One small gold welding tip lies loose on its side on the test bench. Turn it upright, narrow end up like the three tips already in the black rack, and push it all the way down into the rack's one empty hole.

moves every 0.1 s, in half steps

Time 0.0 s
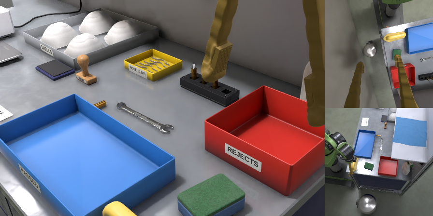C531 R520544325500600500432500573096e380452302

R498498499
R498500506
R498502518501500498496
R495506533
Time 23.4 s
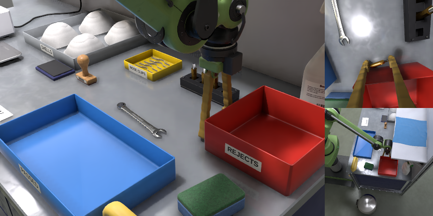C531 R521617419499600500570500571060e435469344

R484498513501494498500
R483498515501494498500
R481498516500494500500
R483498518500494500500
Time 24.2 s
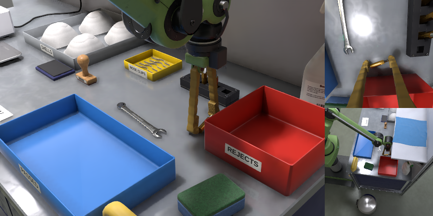C531 R515617426500600500565500576060e433469347

hold
hold
hold
R498496499500500500511
hold
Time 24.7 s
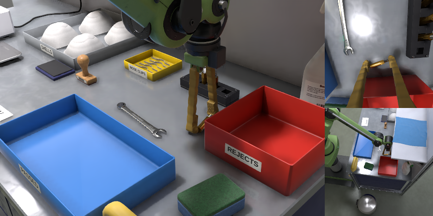C531 R514617426500600500565500576060e433469347

hold
hold
hold
hold
R498494499
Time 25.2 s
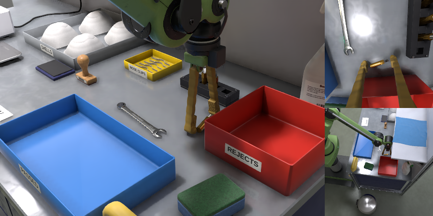C531 R514617426500600500565500576071e433469347

R498486499
R498478499
R500474500
R500478500500502500500
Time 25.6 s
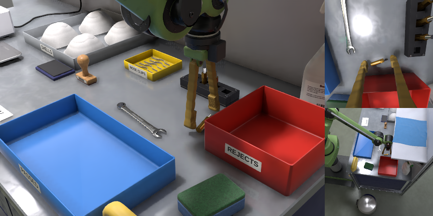C531 R514614426500600500565500576071e431468345

R498486499498506499500
R499490497498512499500
R499490497496520499500
R498488496493526500495
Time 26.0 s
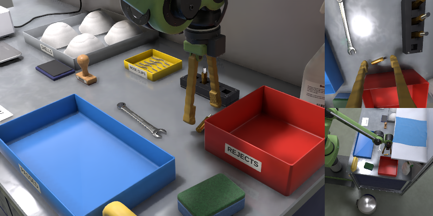C531 R515611426500600498571501570071e430467345

R498490496491530499500
R499492494491532499489
R499494494491534499500
R499494494489534498493
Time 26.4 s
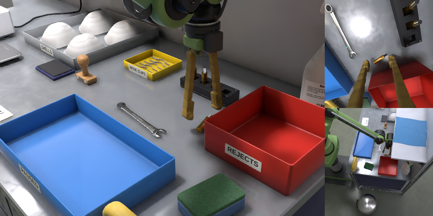C531 R514610425500600491586505552059e431468346

R499494494489536498500
R499496494491536499493
R499498494491534499500
R498500496491534499492
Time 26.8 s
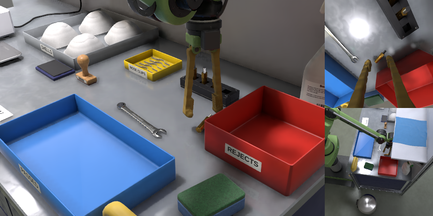C531 R514610424498599485596507527048e432469349

R497500498491534499500
R498500496491534499492
R499500497489534498500
R499502497489534498492
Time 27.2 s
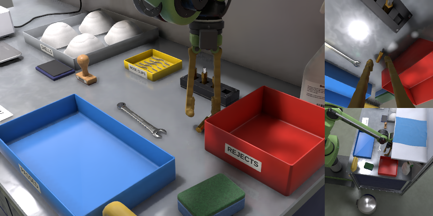C531 R514610424494598479600506502036e434472351

R498502496491534499500
R499502494491534499497
R499502494491534499500
R498504496491534499500
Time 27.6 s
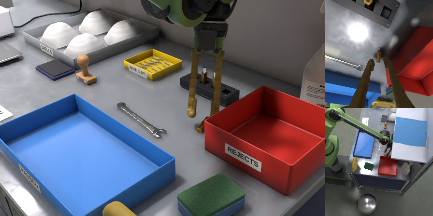C531 R514611423489596474597504476029e437474354

R498504496491534499500
R499504497491532499500
R499502497491528499500
R499500497494522498500
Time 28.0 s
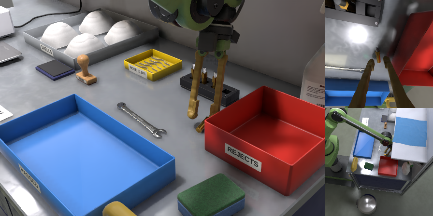C531 R514613423484594471589501454029e440476356

R497500498496516499500
R497498498497510501500
hold
hold
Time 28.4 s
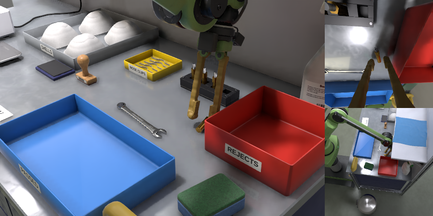C531 R514613422482594470585500447029e441477356

hold
R499500497501500498497
R498506499501500498497
R498508499500500500496
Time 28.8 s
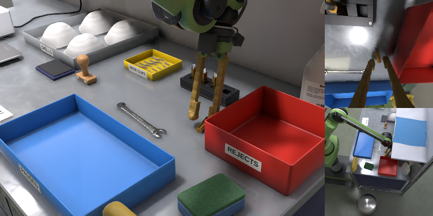C531 R514614422482594471585500447026e441477356

R500510500
R501508498500500500497
R499506497
R498504499
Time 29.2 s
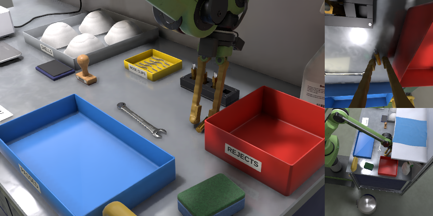C531 R514616422482594471585500447021e442478357

R498502499
R498502499
hold
R498500499
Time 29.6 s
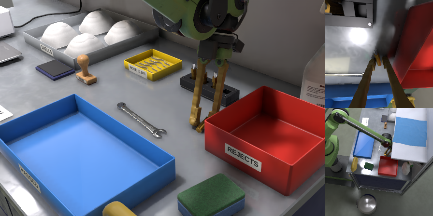C531 R514617422482594471585500447021e442479357

hold
R498500499
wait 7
R498498499500500500490
hold
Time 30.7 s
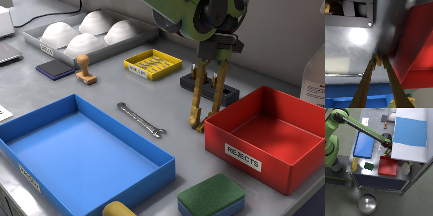C531 R514617422482594471585500447021e442479357

hold
R498498499500500500491
R498498499500500500496
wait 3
R500494500
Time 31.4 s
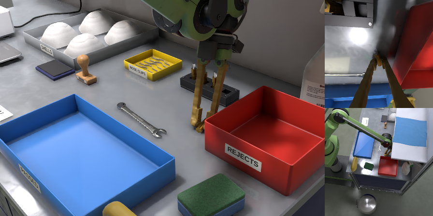C531 R514617422482594471585500447013e442479358

R500490500
R500484500504500498500
R501480503509500494500
R504476505514500490500
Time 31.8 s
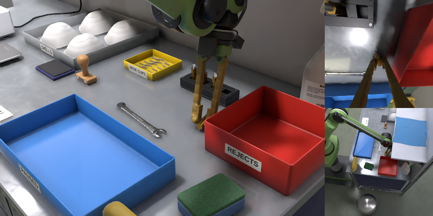C531 R514615423483595473585500447013e440477356

R504476508518500488500
R505476511522500486500
R505476513526500484500
R507478515529500483500
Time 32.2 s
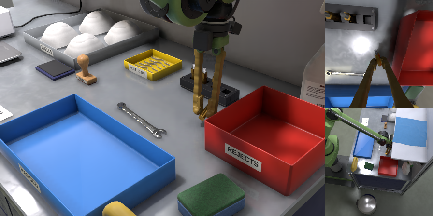C531 R516610425493599488585500447013e434471349

R509482516530500482500
R510484517528500480500
R509484518528500480500
R509484518530500482500
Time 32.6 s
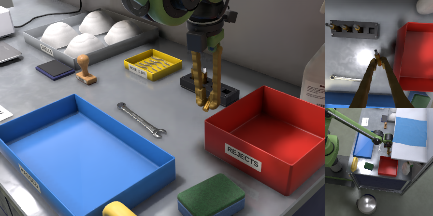C531 R518607429506599508585500447013e428465341

R511486520530500482500
R512490521529500483500
R512490521529500483500
R514490519527500482500
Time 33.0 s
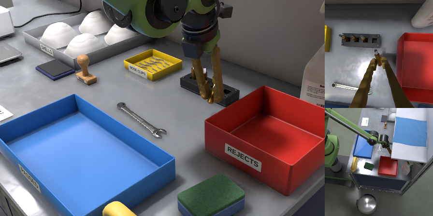C531 R521605434518594529585500447013e424462337

R511492520528500480500
R510492521530500482500
R510492521529500483500
R512494521527500482500
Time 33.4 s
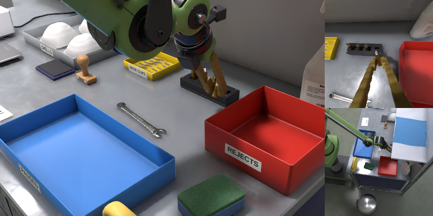C531 R523604439530583547585500447013e423461335

R514496522527500482500
R512496521529500483500
R512498521529500483500
R511500520528500480500
